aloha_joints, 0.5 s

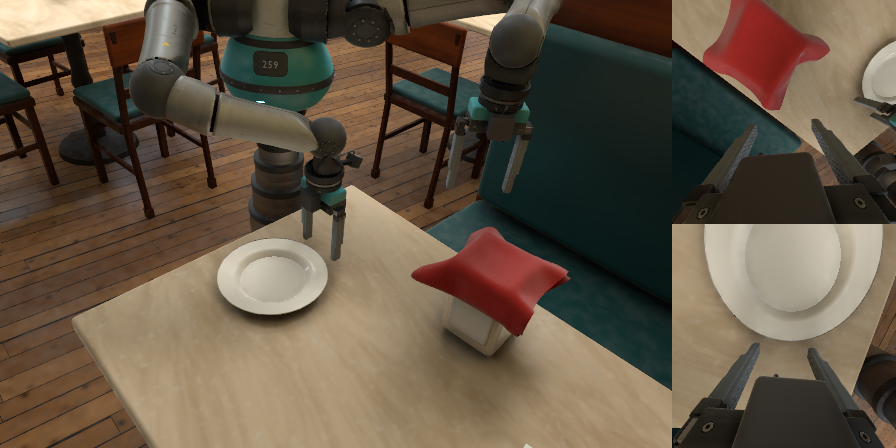R joints 81 -3 -106 94 -100 76 -37, 292 122 783, 0 0 -100, -70 -72 0, 70. L joints -22 108 23 106 106 -85 22, 340 377 976, 0 0 -100, 0 -100 0, 80. Torso joints 194. Camera 1052 160 1429, -79 -1 -62, -5 100 5
[-0.383, 1.883, 0.395, 1.851, 1.847, -1.487, 0.389, 1.00, 1.413, -0.050, -1.845, 1.633, -1.752, 1.321, -0.640, 0.88, 0.194]

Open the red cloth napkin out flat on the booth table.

[-0.384, 1.885, 0.396, 1.851, 1.848, -1.486, 0.389, 1.00, 1.418, 0.057, -1.855, 1.619, -1.747, 1.291, -0.758, 0.88, 0.194]
